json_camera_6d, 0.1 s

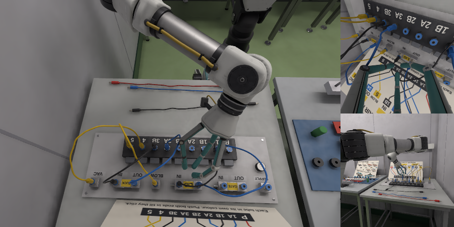R 60 153 512, -36 81 47, 93 37 7, 22, tips 0 -17 199, 15 9 199, -15 9 199. Base. Camera 654, -1 -43 -90
{"arm": {"position": [0.060, 0.153, 0.512], "rotation": [0.117, -0.458, 0.881, 0.927, 0.369, 0.069], "gripper": 0.022, "thumb": [0.000, -0.017, 0.199], "index": [0.015, 0.009, 0.199], "middle": [-0.015, 0.009, 0.199]}, "base": [0.000, 0.000, 0.000]}

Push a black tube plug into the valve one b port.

{"arm": {"position": [0.064, 0.148, 0.509], "rotation": [0.117, -0.458, 0.881, 0.927, 0.370, 0.069], "gripper": 0.022, "thumb": [0.000, -0.017, 0.200], "index": [0.015, 0.008, 0.199], "middle": [-0.016, 0.009, 0.199]}, "base": [0.000, 0.000, 0.000]}
